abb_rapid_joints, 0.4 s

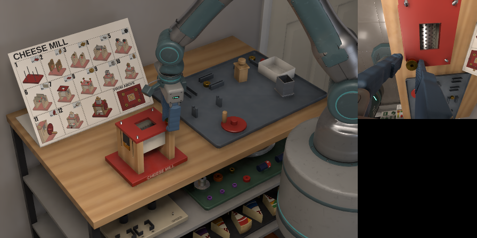R joints -43 27 117 -9 34 156, 406 315 153, 10 -3 -99, 95 -28 10, 35. Torso joints 269. Base. Camera -759 1073 1165, 67 -45 -59, -56 -83 1
MoveAbsJ [-42.6,26.9,116.6,-9.0,33.7,156.5], vmax, fine, tool0;
g_MoveTo 35.2;
Set_torso [269.0];
Set_base [0.0,0.0,0.0];

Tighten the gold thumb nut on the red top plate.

MoveAbsJ [-42.3,27.0,116.3,-9.1,33.6,153.3], vmax, fine, tool0;
Set_base [0.0,-0.2,0.0];
